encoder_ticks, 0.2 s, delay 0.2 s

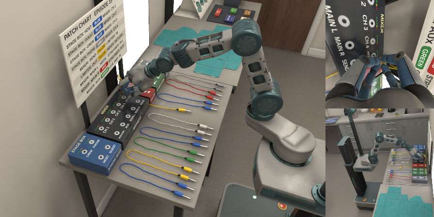R joints 29 -42 20 103 9 16 51, 756 -14 959, 67 -1 -74, 52 -70 48, 7, tips 0 -8 158, 18 0 157, 0 17 157, -11 0 158. Torso joints 530. Base. Camera 286 845 1758, 24 -69 -68, -94 -35 2
2384,1572,2273,3217,2152,2230,2634,7,0,-8,158,18,0,157,0,17,157,-11,0,158,530,0,0,2048

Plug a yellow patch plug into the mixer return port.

2384,1571,2280,3223,2151,2217,2636,0,0,0,154,9,0,153,0,7,152,2,0,151,530,0,0,2048
